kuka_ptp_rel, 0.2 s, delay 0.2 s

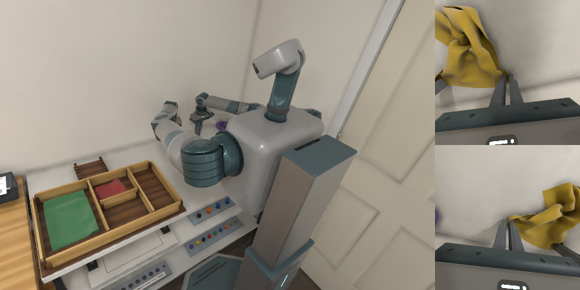R joints 66 24 -68 59 63 -84 25, 769 -241 14, 7 1 -100, -10 99 0, 7. L joints 71 -8 -79 29 66 -67 29, 812 -58 5, 22 -10 -97, 18 98 -6, 10. Torso joints 748. Base. Camera -319 550 855, 62 -56 -56, -60 -79 12

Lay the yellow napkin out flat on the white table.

R: GRIP(5.5)
L: PTP_REL {A1 0.12, A2 -0.62, A3 -0.04, A4 -1.08, A5 -0.01, A6 -0.03, A7 -0.40}
L: GRIP(6.8)
